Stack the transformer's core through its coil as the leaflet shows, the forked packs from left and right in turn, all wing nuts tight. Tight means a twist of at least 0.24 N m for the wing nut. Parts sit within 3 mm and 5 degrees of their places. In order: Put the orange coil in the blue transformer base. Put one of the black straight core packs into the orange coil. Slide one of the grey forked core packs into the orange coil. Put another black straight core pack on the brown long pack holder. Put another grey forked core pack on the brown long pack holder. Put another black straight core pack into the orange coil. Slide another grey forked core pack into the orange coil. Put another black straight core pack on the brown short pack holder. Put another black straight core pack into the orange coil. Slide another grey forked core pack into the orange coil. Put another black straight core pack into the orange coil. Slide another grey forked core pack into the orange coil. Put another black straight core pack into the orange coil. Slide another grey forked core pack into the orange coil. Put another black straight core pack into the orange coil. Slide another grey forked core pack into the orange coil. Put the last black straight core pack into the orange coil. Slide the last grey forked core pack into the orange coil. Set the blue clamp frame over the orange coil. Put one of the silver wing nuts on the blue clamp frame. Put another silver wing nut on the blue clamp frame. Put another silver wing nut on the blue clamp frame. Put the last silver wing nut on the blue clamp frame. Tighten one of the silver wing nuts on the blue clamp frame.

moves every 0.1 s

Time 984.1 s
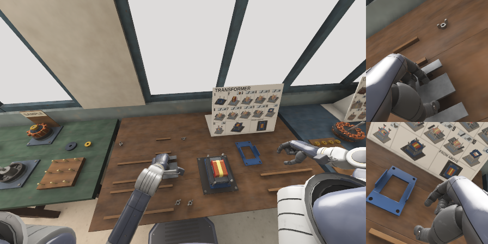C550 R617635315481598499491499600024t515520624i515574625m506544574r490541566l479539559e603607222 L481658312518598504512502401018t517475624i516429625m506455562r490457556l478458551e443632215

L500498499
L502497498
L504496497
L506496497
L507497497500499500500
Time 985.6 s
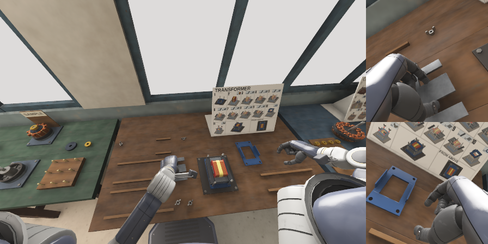C550 R617635315481598499491499600024t515520624i515574625m506544574r490541566l479539559e602607222 L492655308518598505514502401018t517475624i516429625m506455562r490457556l478458551e441634221

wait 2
L500499498
L502499498
L504498497
L505497497
L506496497
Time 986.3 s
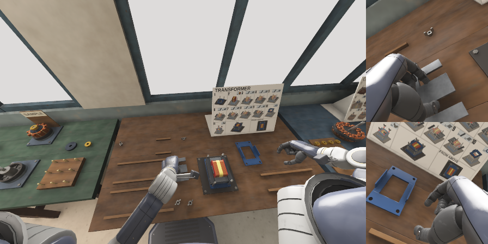C550 R617635315481598499491499600024t515520624i515574625m506544574r490541566l479539559e603607222 L494654307518598505513502401018t517475624i516429625m506455562r490457556l478458551e441634222

L507496496500501500500
L508495495
L509494495500501500500t502471490
L510494495
L510494495500501501500
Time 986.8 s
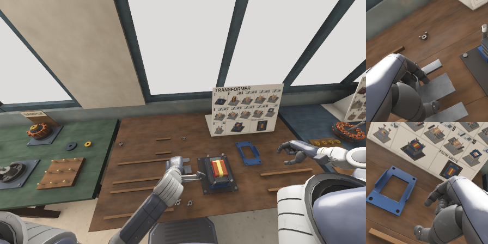C550 R617635315481598499491499600024t515520624i515574625m506544574r490541566l479539559e602607222 L499651305518598504512502401018t516475624i516429625m506455562r490457556l478458551e441635227

L510494495
L509494495500501500500
L510494495500502500500
L510494496
L510496496
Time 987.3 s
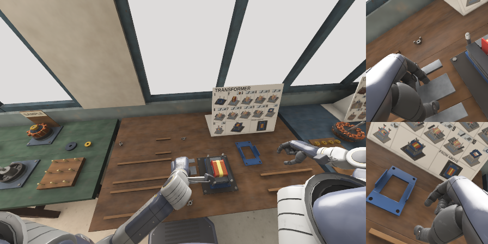C550 R617635315481598499491499600024t515520624i515574625m506544574r490541566l479539559e602607222 L505648303517598504510502401018t516475624i516429625m506455562r490457556l478458551e441636235

L511496497
L512497498500501500500
L511498500
L510498500
L510499499
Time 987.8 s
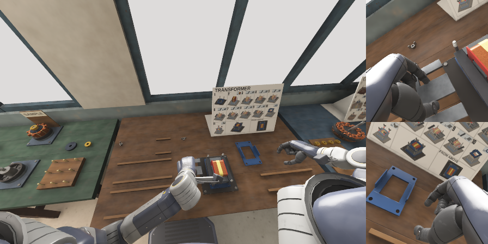C550 R617635315481598499491499600024t515520624i515574625m506544574r490541566l479539559e602607222 L512646303517598504509502400018t516475624i516429625m506455562r490457556l478458551e443636245

L508500499
L506500500
L504500500
L503500499
hold
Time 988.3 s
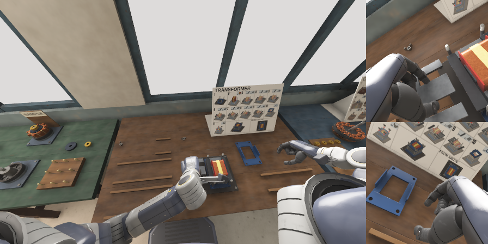C550 R617635315481598499491499600024t515520624i515574625m506544574r490541566l479539559e602607222 L515646303517598504509502400018t516475624i516429625m506455562r490457556l478458551e445636249

L500500499
hold
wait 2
L500499499501500500500
L502499499
L503500499501499500500
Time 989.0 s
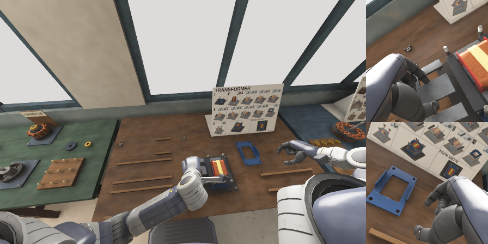C550 R617635315481598499491499600024t515520624i515574625m506544574r490541566l479539559e602607222 L516646303517598504509503400018t516475624i516429625m506455562r490457556l478458551e445636250

L503500499
L504500499
L505500499
L505500500
L504500500
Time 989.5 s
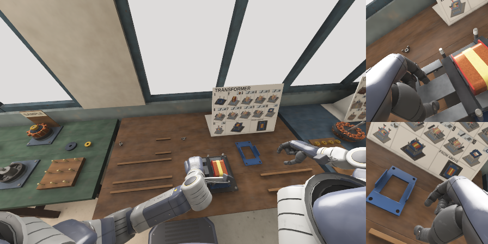C550 R617635315481598499491499600024t515520624i515574625m506544574r490541566l479539559e602607222 L519646303517598505510503401018t516475624i516429625m506455562r490457556l478458551e447635253

L504499500
L504499499
L504500499
L504501499
L504500499
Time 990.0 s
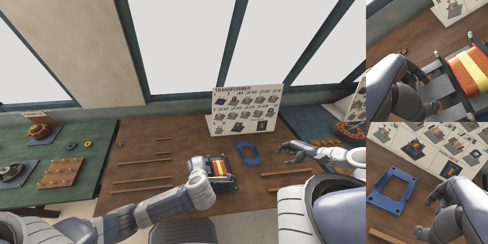C550 R617635315481598499491499600024t515520624i515574625m506544574r490541566l479539559e602607222 L522646303517598505510503401018t516475624i516429625m506455562r490457556l478458551e448635256

L503500499
L502500499
L501500499
hold
hold
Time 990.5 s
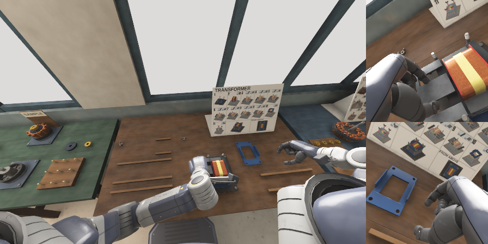C550 R617635315481598499491499600024t515520624i515574625m506544574r490541566l479539559e602607222 L523647303517598505510503401018t516475624i516429625m506455562r490457556l478458551e449634257

hold
L500500500
L501501500
L501501500500499500500
L501501499
L501500499
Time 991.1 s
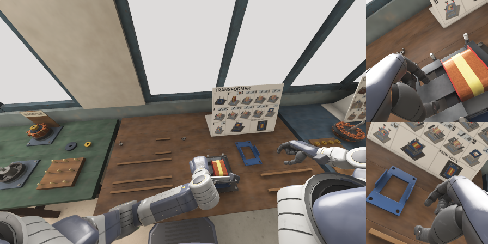C550 R617635315481598499491499600024t515520624i515574625m506544574r490541566l479539559e602607222 L524647304517598505511503401018t516475624i516429625m506455562r490457556l478458551e450634258

L502499499
L502500499
L502500499
hold
L501499500
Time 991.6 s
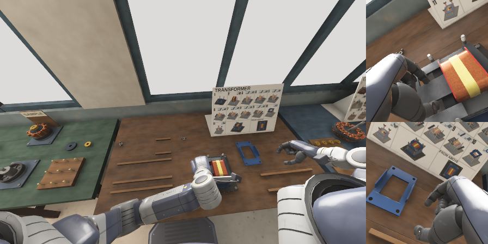C550 R617635315481598499491499600024t515520624i515574625m506544574r490541566l479539559e602607222 L525647304517598505511503401018t516475624i516429625m506455562r490457556l478458551e451634260

L502500500
L502500499
L502500499
L502500500
L502500500
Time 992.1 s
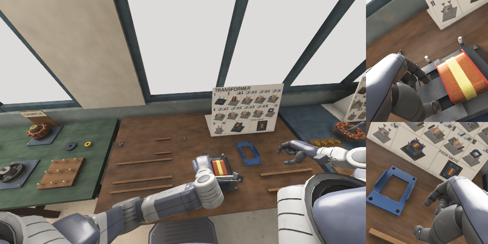C550 R617635315481598499491499600024t515520624i515574625m506544574r490541566l479539559e602607222 L527647304517599505511503401018t516475624i516429625m506455562r490457556l478458551e452633261

hold
L501499499
hold
hold
hold
L499500499
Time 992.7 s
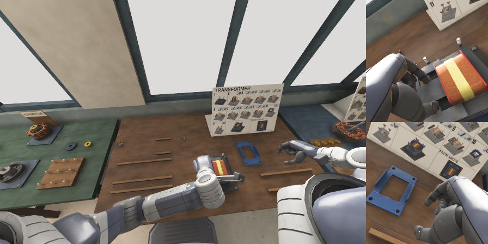C550 R617635315481598499491499600024t515520624i515574625m506544574r490541566l479539559e602607222 L528647304517598505511503401018t516475624i516429625m506455562r490457556l478458551e452633262

L500501499
L500502499
hold
L500501499
hold
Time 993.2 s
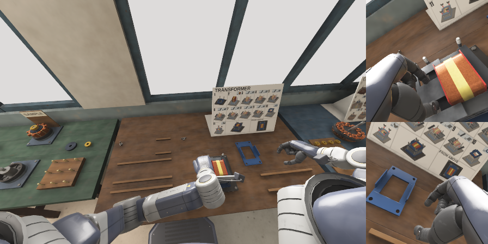C550 R617635315481598499491499600024t515520624i515574625m506544574r490541566l479539559e602607222 L528647304517598505511503401018t516475624i516429625m506455562r490457556l478458551e453633262

L499501499
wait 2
L499502499t502485496i501516496
Lt500501500i500501500
Lt500502500i500499500
Lt500502500i500498500
hold
Li500499500
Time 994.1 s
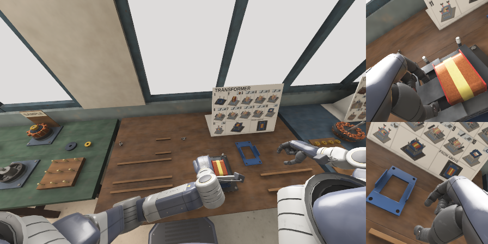C550 R617635315481598499491499600024t515520624i515574625m506544574r490541566l479539559e602607222 L528648304517598505511503401023t515478624i516426625m506455562r490457556l478458551e452633262

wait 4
L499497499
L499493498
L497490499499500499500i500501500
L495489499498501498500
L491492499498501498500t500503500m500501503r500501502l500501501
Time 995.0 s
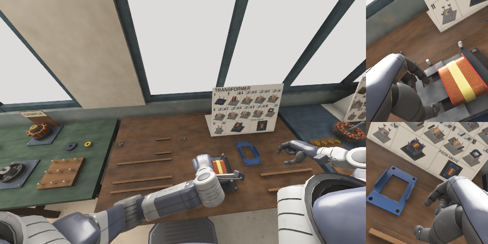C550 R617635315481598499491499600024t515520624i515574625m506544574r490541566l479539559e602607222 L527643304518598503510502401023t515478624i516426625m506455562r490457556l478458551e453633263

L488496497t500502500i500501500m500501506r501504503l501502505
L487499497i499501500r500501505l500501503
L486500497i499500500m500500506r500501503l501502505
L486500497m500500506r500499505l500501504
L486501498m500501505r500501505
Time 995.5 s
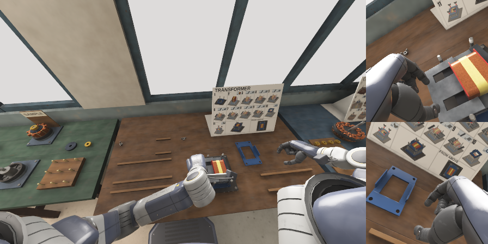C550 R617635315481598499491499600024t515520624i515574625m506544574r490541566l479539559e602607222 L521642303519598502510500400023t515480624i515427625m506456571r490459561l479461557e449634257

L488505498r500501505l500500502
L490509498r500500502
L494511498m500500501r500500501l501500501
L498510499
L500509499
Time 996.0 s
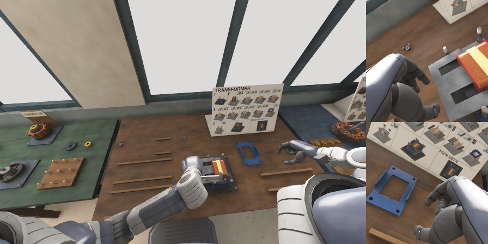C550 R617635315481598499491499600024t515520624i515574625m506544574r490541566l479539559e602607222 L517646303519598502510500400023t515480624i515426625m506457574r490460566l479461559e445636250

L500507499
L499504499
hold
hold
hold
L500501500
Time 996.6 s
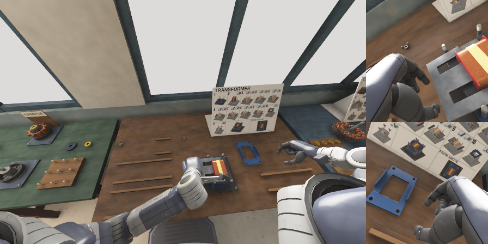C550 R617635315481598499491499600024t515520624i515574625m506544574r490541566l479539559e602607222 L517648303519598502510500400023t515480624i515426625m506457574r490460566l479461559e445636249

L502501501
L503501501500501500500
L504501501
L505501501
L505501500
